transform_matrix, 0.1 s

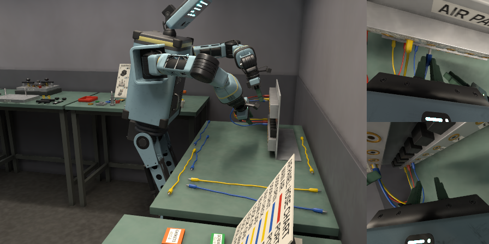R 469 -68 134, 36 65 -67, -1 -72 -70, 32. L 519 36 220, 35 0 -94, -2 -100 -1, 12. Base. Camera 494 -1781 577, -21 94 -26, 98 21 -1
right matrix: 0.932 -0.013 0.361 0.469 -0.261 -0.716 0.648 -0.068 0.250 -0.698 -0.671 0.134; gripper: 0.032
left matrix: 0.936 -0.023 0.352 0.519 -0.027 -1.000 0.004 0.036 0.351 -0.013 -0.936 0.220; gripper: 0.012
base: 0.000 0.000 0.000

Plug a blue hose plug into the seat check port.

right matrix: 0.933 -0.013 0.361 0.469 -0.261 -0.716 0.648 -0.068 0.250 -0.698 -0.671 0.134
left matrix: 0.935 -0.024 0.354 0.534 -0.027 -1.000 0.004 0.036 0.353 -0.013 -0.935 0.219; gripper: 0.000
